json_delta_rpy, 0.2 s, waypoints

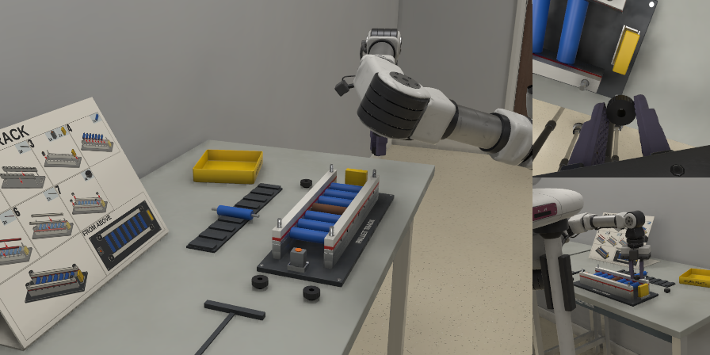R 510 -255 939, 0 1 -100, 14 -99 -1, 27. Base. Camera 812 1077 1354, -4 -94 -34, -100 4 -1

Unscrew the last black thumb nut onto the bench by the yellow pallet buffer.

{"arm": {"position": {"x": -10.3, "y": -25.2, "z": 1.0}, "rotation": {"roll": 0.0, "pitch": 0.0, "yaw": -27.5}, "grip": 0.00}, "base": {"forward": -0.1, "left": 0.0, "turn_left": 0.0}}
